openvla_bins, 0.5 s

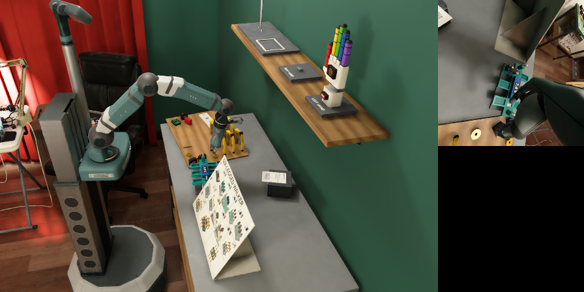R -8 2 1883, -3 37 93, -40 85 -35, 34, tips 15 13 124, 15 80 125, 6 43 74. Base. Camera 1258, 0 -81 -58

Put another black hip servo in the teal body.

131 110 153 144 86 74 90 128 128 128 128 128 128 128 128 128 128 128 128
